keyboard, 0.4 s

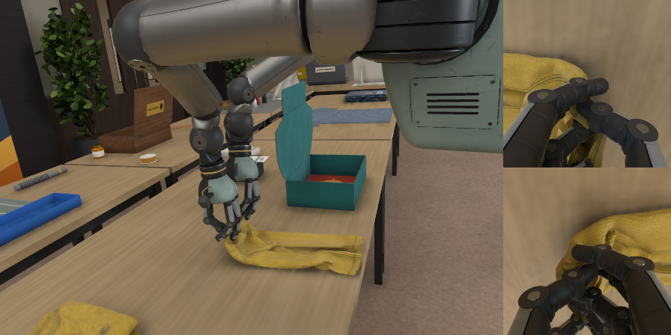R -64 400 908, -6 97 -23, 95 -1 -30, 0, tips 0 1 141, 23 -5 140, 0 14 150, -23 -14 139. L -101 410 818, 7 100 -2, -95 7 31, 0, tips 0 -2 139, 23 10 139, 0 -14 151, -23 14 139. Base. Camera 480, -3 30 96, 100 9 0

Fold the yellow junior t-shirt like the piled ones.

L> d6 r8 s6 i1 j2
